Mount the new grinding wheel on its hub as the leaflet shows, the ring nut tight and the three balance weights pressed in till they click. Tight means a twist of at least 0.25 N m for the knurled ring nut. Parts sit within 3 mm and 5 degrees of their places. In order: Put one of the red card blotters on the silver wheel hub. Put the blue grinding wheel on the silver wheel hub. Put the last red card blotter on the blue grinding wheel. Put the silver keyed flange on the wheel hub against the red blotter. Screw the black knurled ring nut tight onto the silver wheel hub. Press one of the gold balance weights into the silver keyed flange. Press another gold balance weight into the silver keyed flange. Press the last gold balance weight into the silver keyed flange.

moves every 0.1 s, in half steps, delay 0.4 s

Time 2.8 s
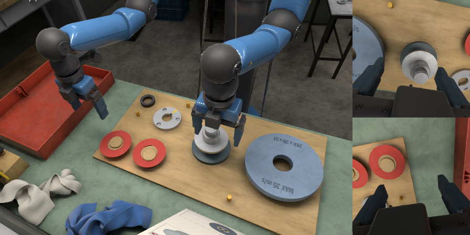C549 R421634374500600500410500543094e463591441 L513634344500600500410500543094e561596405

R573536464498548496500 L504478501494576508466
R573536464497552498500 L503492502496576509500
R575536465497552498500 L503510502496576509500
R576536466495550496500 L507530500497576510500
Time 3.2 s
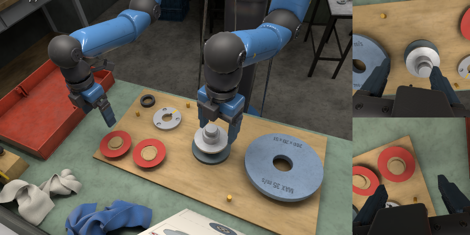C549 R430638370501600499421501561094e466591440 L514628344496600496429500571067e562597406

R575536465496548499500 L507552500500570510500
R567534465496546499500 L508568503500562510500
R550524472497536498500 L505562504500548507500
R533514482498524499500 L503544502499530504500
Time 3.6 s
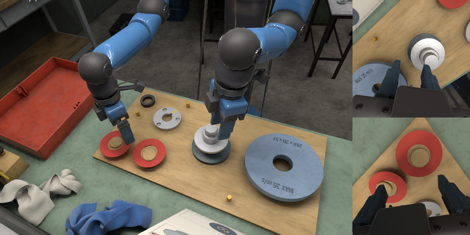C549 R447647362502600497450504587094e473592439 L515628344487599498481500598040e565598407

R516506492 L500522503499514502500
R503502500498502499500
L500500500500500500500
hold
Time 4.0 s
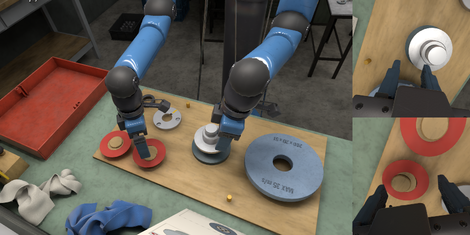C549 R460653355502600494479506598094e478592437 L516642345481598505523499597040e569599408

hold
hold
hold
R502498501
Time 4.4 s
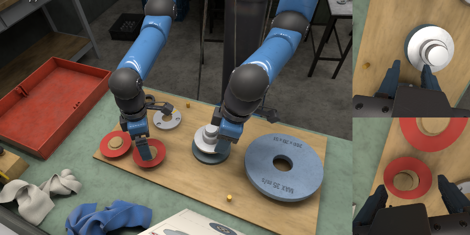C549 R461654355502600494482507598094e479592436 L516644345480598506527500596040e569600408

L502498501
hold
hold
R501500498
hold
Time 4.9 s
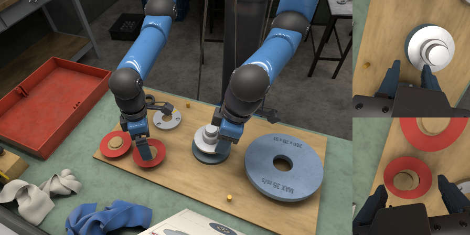C549 R462654355502600494482507598094e479592436 L516644345480598506527500596040e569600408

R502506501
R502518501499496502500
R502524501
R502522501500498500500
R502518501500498500500
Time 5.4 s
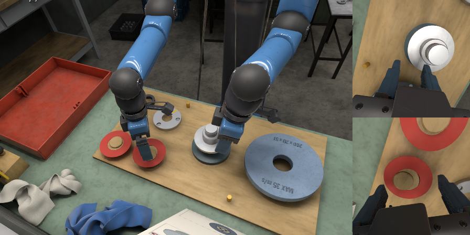C549 R462654355502600494482507598094e479592436 L516643345480598506527500596040e569600408

R500516500
R500512500
hold
hold
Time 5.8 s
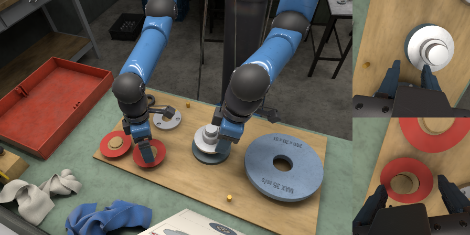C549 R462658355502600494480507598094e479592436 L516643345480598506527500596040e569600408

R500498503500500500475
hold
R500500500
hold
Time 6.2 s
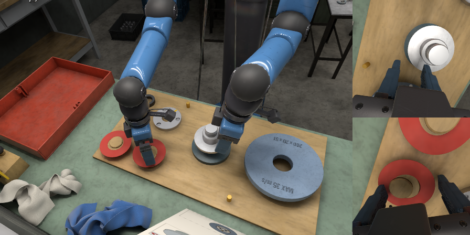C549 R462661355501600493479507598094e479592436 L516643345480598506527500596040e569600408

hold
hold
hold
hold
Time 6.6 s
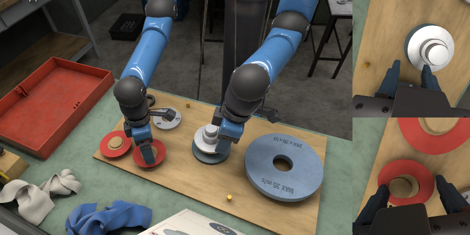C549 R462661355501600493479507598083e479592436 L516643345480598506527500596040e569600408

hold
hold
hold
hold
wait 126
